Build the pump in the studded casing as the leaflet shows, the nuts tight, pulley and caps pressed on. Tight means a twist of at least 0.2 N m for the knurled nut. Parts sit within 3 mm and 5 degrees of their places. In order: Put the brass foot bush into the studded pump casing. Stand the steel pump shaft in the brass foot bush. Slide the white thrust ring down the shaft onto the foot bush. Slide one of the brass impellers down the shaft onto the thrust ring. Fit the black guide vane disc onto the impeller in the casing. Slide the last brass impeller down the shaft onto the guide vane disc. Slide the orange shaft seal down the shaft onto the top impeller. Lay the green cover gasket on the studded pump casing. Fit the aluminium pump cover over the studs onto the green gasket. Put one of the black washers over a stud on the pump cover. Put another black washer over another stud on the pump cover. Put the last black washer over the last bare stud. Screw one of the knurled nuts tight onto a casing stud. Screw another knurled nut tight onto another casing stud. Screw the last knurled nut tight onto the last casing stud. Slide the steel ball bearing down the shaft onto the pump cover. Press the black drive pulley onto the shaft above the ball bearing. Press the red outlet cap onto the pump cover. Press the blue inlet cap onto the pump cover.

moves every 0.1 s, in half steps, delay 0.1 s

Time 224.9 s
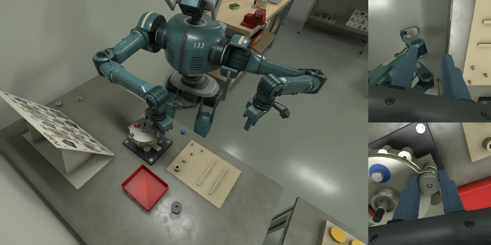C551 R486665363500600500553500415026e430616413 L578653370500600500423500436032e640619407

R499500498500616500500
R499500498499608498510
R499500498500570500508
R498502501500528500500
hold
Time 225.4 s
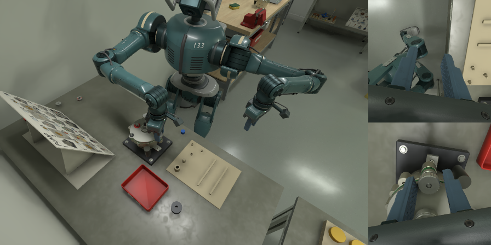C551 R486665363500600500472500404034e431616413 L578653370500600500423500436032e640619407

hold
hold
R500500500500452500500
R500500500500404500500
R500500500500380500500
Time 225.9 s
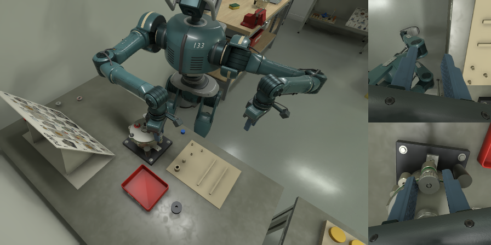C551 R485665363500600500494500400034e430616413 L578653370500600500423500436032e640619407

R500500500500382500500
R500500500501382502500
R500500500501380502500
R502500499500380500500
R500498500500380500500
